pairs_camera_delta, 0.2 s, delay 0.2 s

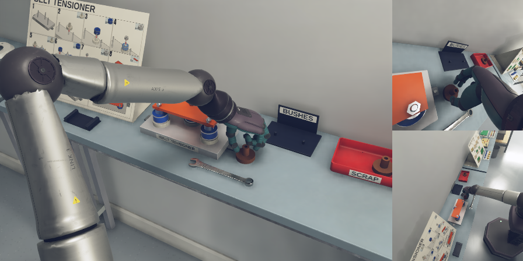R 122 37 1072, 6 77 64, 97 -20 15, 32, tips 15 23 125, 24 70 125, 6 70 125, -10 40 66, -22 39 59. Base. Camera 1641, -6 -77 -64

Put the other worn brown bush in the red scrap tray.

position x=+1 y=+7 z=+6 rotation rx=+0.1 ry=+0.0 rz=+0.0 thumb thumb_x=+0 thumb_y=-1 thumb_z=+0 index index_x=+0 index_y=+0 index_z=+0 middle middle_x=+0 middle_y=+1 middle_z=+0 ring ring_x=+0 ring_y=+0 ring_z=+0 little little_x=+0 little_y=+0 little_z=+0 | base forward=+0 left=+0 turn_left=+0.0
